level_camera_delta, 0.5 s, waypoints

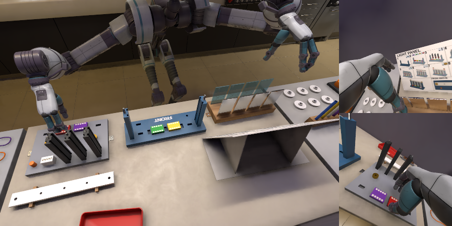R -443 602 436, 4 100 -2, 24 -3 -97, 47, tips 22 24 153, 29 92 154, 6 92 154. L 463 388 583, 1 97 -24, -61 20 77, 119, tips 21 14 152, 30 -130 154, 6 -130 154. Camera 669, 2 78 63, 100 -2 0

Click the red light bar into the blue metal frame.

R472540491500500501499t500500500i500499500m500500500 L500500500
